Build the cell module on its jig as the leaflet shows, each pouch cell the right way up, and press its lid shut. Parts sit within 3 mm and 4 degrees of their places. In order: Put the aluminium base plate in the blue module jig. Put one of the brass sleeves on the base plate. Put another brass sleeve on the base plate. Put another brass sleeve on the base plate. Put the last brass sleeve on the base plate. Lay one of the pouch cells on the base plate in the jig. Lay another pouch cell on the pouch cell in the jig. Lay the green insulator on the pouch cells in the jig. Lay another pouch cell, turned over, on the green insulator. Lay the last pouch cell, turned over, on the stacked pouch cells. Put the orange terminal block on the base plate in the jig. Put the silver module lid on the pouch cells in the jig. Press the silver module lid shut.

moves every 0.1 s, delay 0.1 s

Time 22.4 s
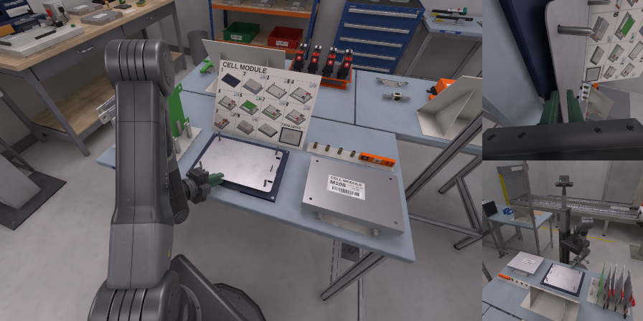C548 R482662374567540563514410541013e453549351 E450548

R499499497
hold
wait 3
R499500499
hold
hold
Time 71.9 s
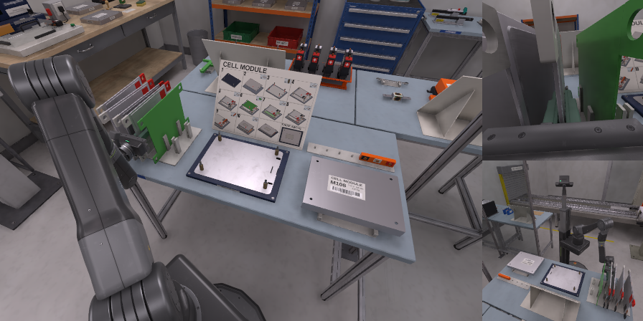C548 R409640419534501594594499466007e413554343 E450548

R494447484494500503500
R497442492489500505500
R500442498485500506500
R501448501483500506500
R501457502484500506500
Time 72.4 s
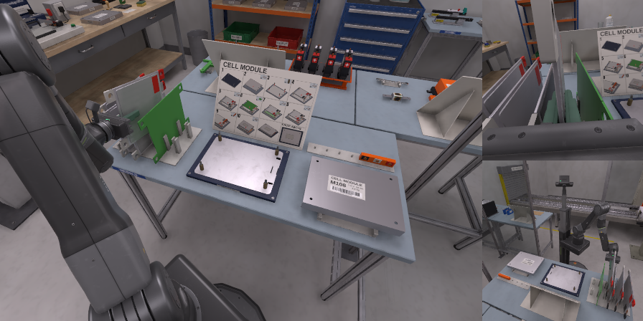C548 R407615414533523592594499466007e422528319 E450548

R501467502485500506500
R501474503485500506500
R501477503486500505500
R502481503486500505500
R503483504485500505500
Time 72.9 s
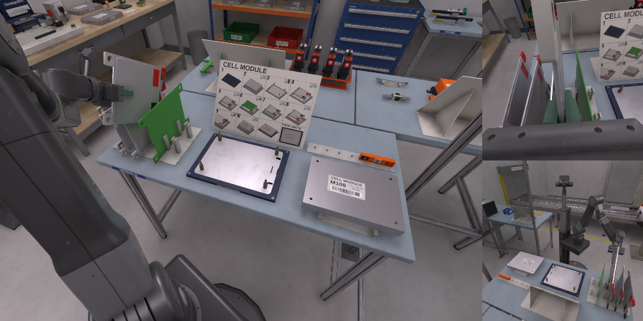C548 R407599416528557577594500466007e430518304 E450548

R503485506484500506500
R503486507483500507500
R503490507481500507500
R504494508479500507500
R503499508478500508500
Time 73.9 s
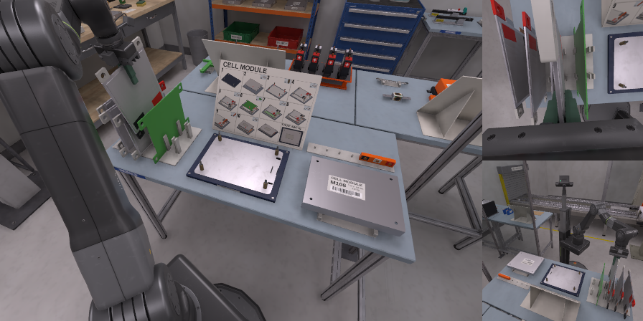C548 R409596423504599511595500467007e429531327 E450548

R503501500495500501500
hold
hold
hold
R501506497500501500500
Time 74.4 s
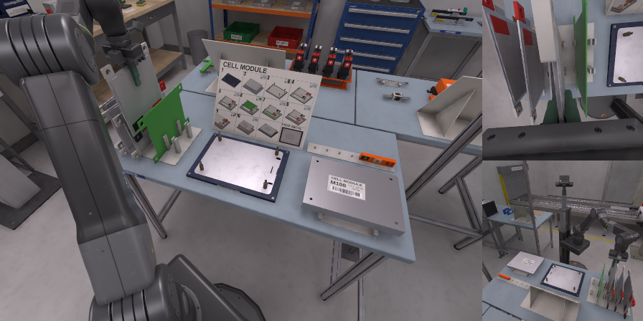C548 R410598425501600501595500468007e429535333 E450548

R501515496499502501500
R501521496
R501523497500500500500
R500524498
R500524498499500500500
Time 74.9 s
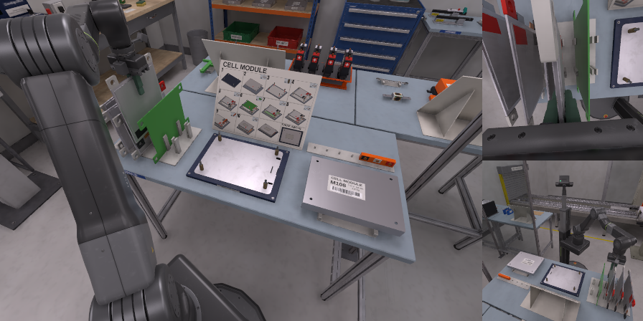C548 R411607424500600501594500466007e429536333 E450548

R500523498
R500521498
R500516498
R500511498
hold
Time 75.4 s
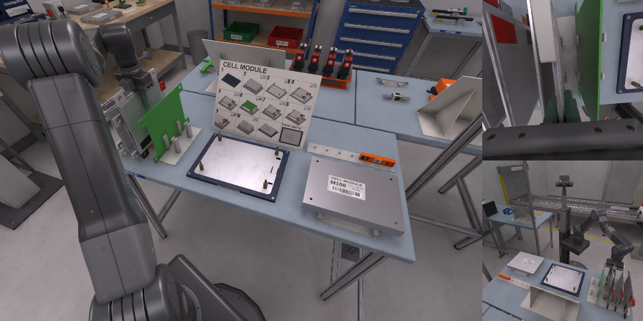C548 R411621424500600500594500466007e428538336 E450548

R500499498
hold
hold
R500500499499500501510
R500500499499500501508
hold
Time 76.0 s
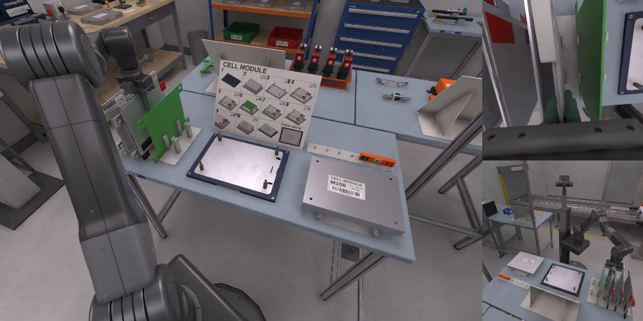C548 R410622424500600500594500466007e428539336 E450548

hold
hold
hold
R500496496502500499500
R498490493506500498500
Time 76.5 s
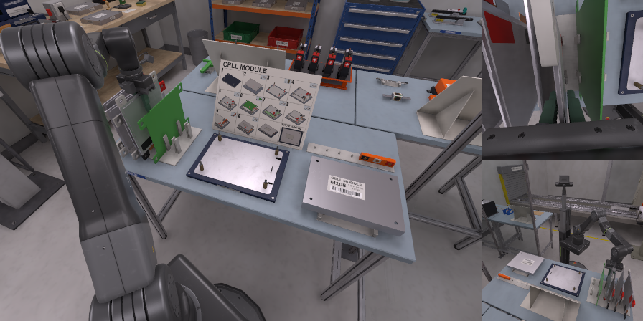C548 R410622424500600499594500466015e428539337 E450548

R496482489511500496500
R495475486515500494500
R494472483518499493500
R493474481521499492500
R493481480523500492500
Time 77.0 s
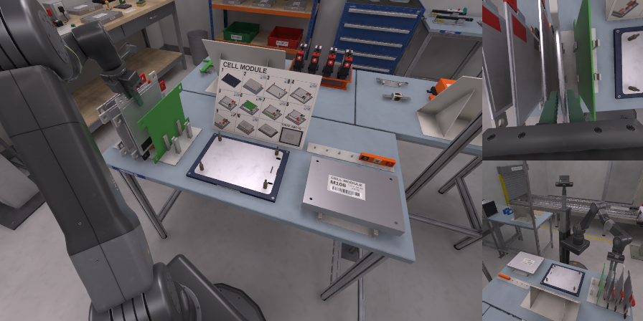C548 R408611418509596525594500467015e428527322 E450548

R493492479523500492500
R493500481522500492500
R494504483520500493500
R497508489519500494500
R500514497517500494500
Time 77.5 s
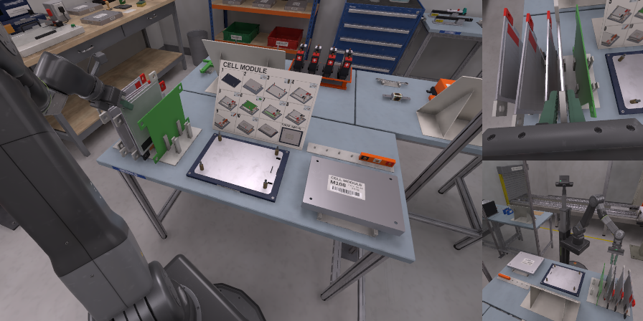C548 R405610408522577560594500466015e429518305 E450548

R502519503515500495500
R503522508515500495500
R504523510515499495500
R504523510515499495500
R504520508513500496500
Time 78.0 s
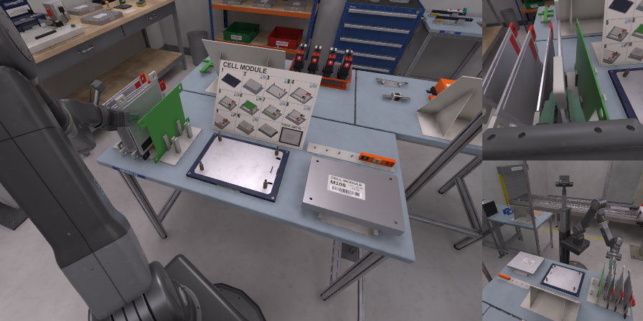C548 R406621412528554579594499467015e425523312 E450548

R502514506510500497500
R501508503506499498485
hold
R501499499501500500500
hold
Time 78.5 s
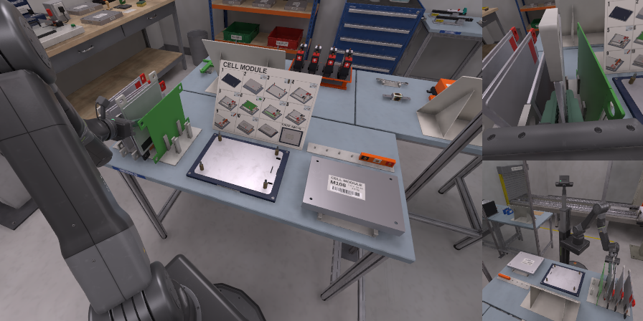C548 R407627414530543585594499467007e421529321 E450548

hold
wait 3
R499488500
R499475500
R500457500
R499446499
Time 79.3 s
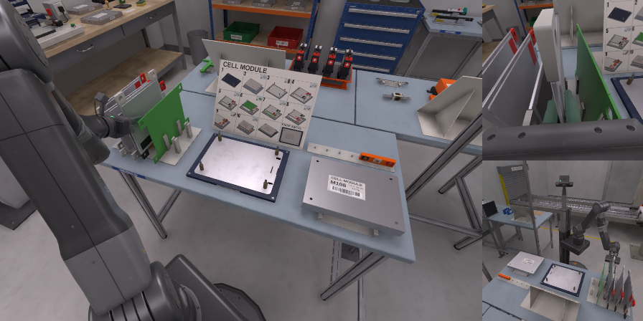C548 R407623414530545584594499466007e423527318 E450548

R499439499
R500433499
R500430499
R501431499502500499500
R504435498501500497500
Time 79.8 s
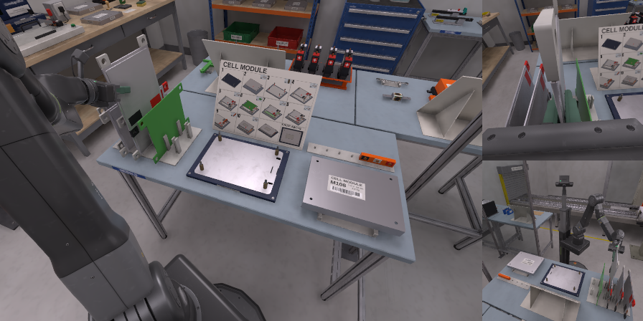C548 R407592414530544584594500467007e431516301 E450548

R509441495500500494500
R522463490498500486500
R535488485495500478500
R542502483493500475500
R542505483493499475500
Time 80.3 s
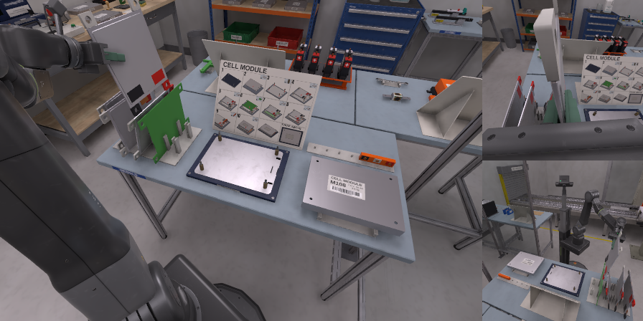C548 R416570411539543581592478467007e438512291 E450548

R543510482493499475500
R545516482492500475500
R547523482492501475500
R548530483493500476500
R547537484493500478500
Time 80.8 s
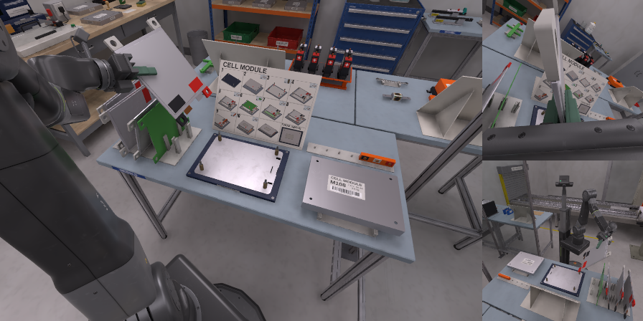C548 R440578402557533575571434475007e443511290 E450548

R545541485493501480500
R544542485494501480500
R544542485494500480500
R542543486494500481500
R539545488494501482500
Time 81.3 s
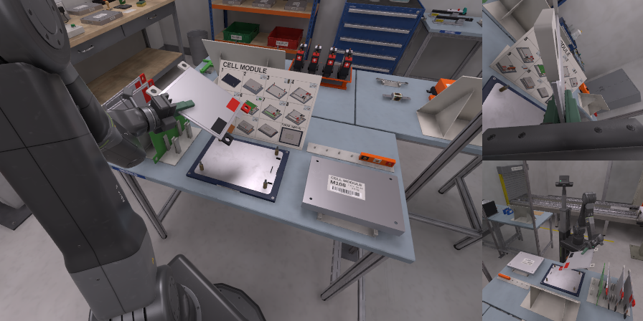C548 R465600394566518573540409486007e445515304 E450548

R534549490495501483500
R530552491496501485500
R525554493496501488500
R522554494497500489500
R517548495498500491500
